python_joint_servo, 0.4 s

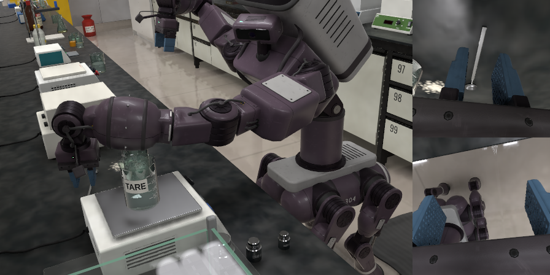R joints 100 127 -22 134 -56 91 -130, 522 -330 226, 19 0 -98, 0 -100 0, 94. L joints 126 48 -56 41 83 -100 92, 950 223 53, -4 -14 -99, 95 -32 1, 30. Torso joints 41. Camera 1030 1216 574, -35 -84 -42, -91 42 -7
right.servo_j([1.746, 2.215, -0.378, 2.344, -0.971, 1.583, -2.274])
right.gripper.move(0.094)
left.servo_j([2.196, 0.833, -0.971, 0.714, 1.445, -1.741, 1.613])
left.gripper.move(0.030)
torso.move(0.041)

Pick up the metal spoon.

left.servo_j([2.158, 0.836, -0.966, 0.731, 1.435, -1.714, 1.627])
left.gripper.move(0.022)
